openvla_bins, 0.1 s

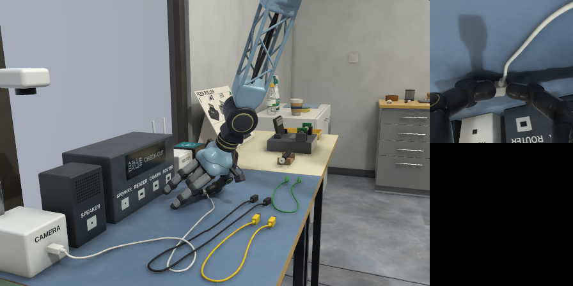R -34 147 1087, -35 79 50, -77 5 -63, 11, tips 0 -19 157, 30 116 164, 0 16 159, -30 109 168. Camera 382, -1 -98 -21

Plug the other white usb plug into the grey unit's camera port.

129 126 128 128 128 128 0 128 128 128 128 126 129 128 128 128 128 125 130
